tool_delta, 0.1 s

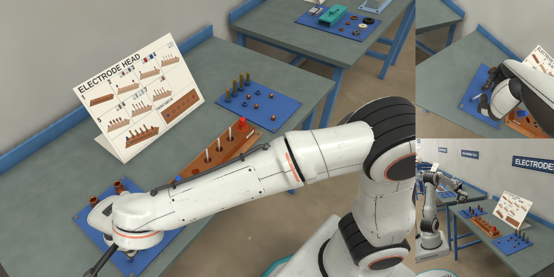R -269 726 325, -1 100 0, -75 -1 66, 4, tips 24 48 154, 25 86 157, 9 61 105, -14 57 94, -31 55 84. Base. Camera 826, -5 73 68, 100 7 0

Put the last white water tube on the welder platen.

R499500503500500500499t500501500i500499500m500500500r500500500l501500500 B500500500
